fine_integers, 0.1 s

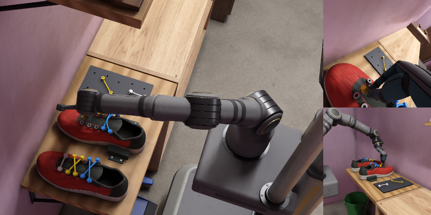R 544 87 100, 4 13 -99, 12 -99 -12, 0, tips 13 33 105, 15 45 106, 5 37 56. Base. Camera 217 901 1515, 7 -54 -84, -95 -30 11
54449,8701,10027,-30115,-1825,-738,0,1331,3263,10506,1454,4526,10612,536,3717,5646,0,0,0

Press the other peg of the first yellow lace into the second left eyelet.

53717,9134,10614,-28326,-8341,-1791,0,1373,4137,10223,1581,3422,10207,536,3717,5446,7,-10,-4
